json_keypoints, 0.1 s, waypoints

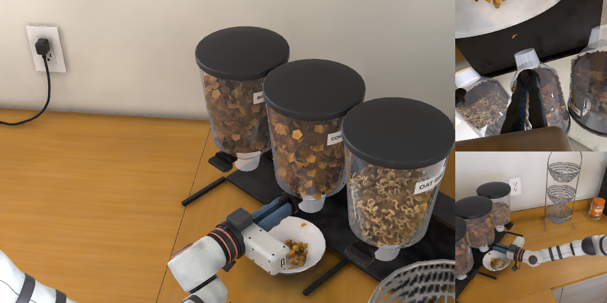R 491 -555 142, 79 -62 0, 62 79 -1, 10. Camera -529 -678 1076, 77 16 -62, 17 -98 -5
{"arm": {"points": [396.4, -481.2, 141.9, 481.7, -566.8, 141.9, 500.0, -543.5, 141.7]}}

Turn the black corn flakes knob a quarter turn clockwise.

{"arm": {"points": [396.5, -480.2, 142.9, 484.9, -562.0, 142.7, 497.2, -546.2, 142.3]}}
